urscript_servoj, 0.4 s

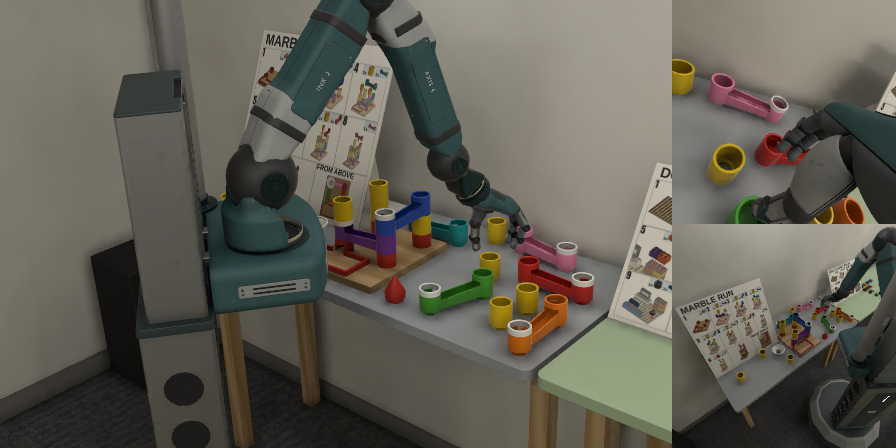R joints -18 30 130 -19 17, 506 173 111, -2 18 -98, 100 9 0, 56, tips 15 11 125, 21 82 126, 4 83 125. Torso joints 605. Base. Camera -5 -1346 855, 12 91 -40, 99 -16 -6
servoj([-0.3199, 0.5263, 2.2754, -0.3239, 0.2932])
rq_move(106)
set_thumb([0.015, 0.011, 0.125])
set_index([0.021, 0.082, 0.126])
set_middle([0.004, 0.083, 0.125])
set_torso([0.605])
set_base([0.000, 0.000, 0.0000])

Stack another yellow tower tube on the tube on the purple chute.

servoj([-0.1514, 0.5901, 2.2444, -0.3590, 0.2879])
set_base([0.000, 0.000, 0.0003])
